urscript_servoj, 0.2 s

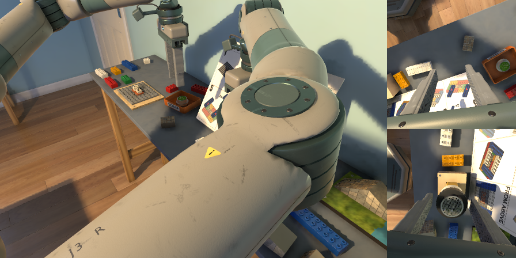R joints 98 -14 -90 51 -83 93 -31, 651 190 164, 0 0 -100, 99 10 0, 74. L joints 115 66 -105 98 101 -97 31, 561 479 208, 0 0 -100, 0 100 0, 56. Torso joints 630. Camera 342 -256 559, 27 77 -58, 92 -38 -6
servoj([1.7134, -0.2467, -1.5759, 0.8825, -1.4423, 1.6231, -0.5395]) # right
rq_move(108) # right
servoj([2.0132, 1.1599, -1.8311, 1.7092, 1.7642, -1.6924, 0.5379]) # left
rq_move(143) # left
set_torso([0.630])

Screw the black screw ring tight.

servoj([1.7151, -0.2396, -1.5756, 0.8981, -1.4452, 1.6174, -0.5317]) # right
rq_move(118) # right
servoj([2.0134, 1.1603, -1.8311, 1.7106, 1.7644, -1.6924, 0.5389]) # left
